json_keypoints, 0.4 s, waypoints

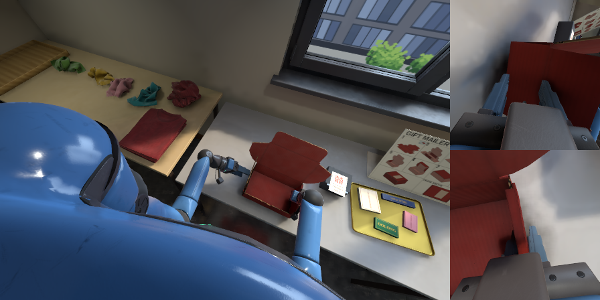R 473 -188 784, 28 3 -96, 1 -100 -3, 16. L 466 100 855, 26 -80 -54, 0 -56 83, 53. Base. Camera 90 29 1661, 48 23 -85, 43 -90 0
{"right": {"points": [439.3, -191.2, 899.1, 473.3, -169.6, 784.6, 473.7, -205.6, 783.6]}, "left": {"points": [434.2, 196.5, 919.7, 465.6, 80.1, 885.1, 465.5, 120.7, 824.8]}, "base": [0.0, 0.0, 0.000]}

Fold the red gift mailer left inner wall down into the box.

{"right": {"points": [438.4, -186.1, 887.7, 471.8, -177.3, 772.4, 472.0, -197.3, 772.6]}, "left": {"points": [434.8, 199.5, 917.8, 466.8, 82.6, 884.9, 466.2, 123.2, 823.2]}, "base": [0.0, -0.2, -0.001]}
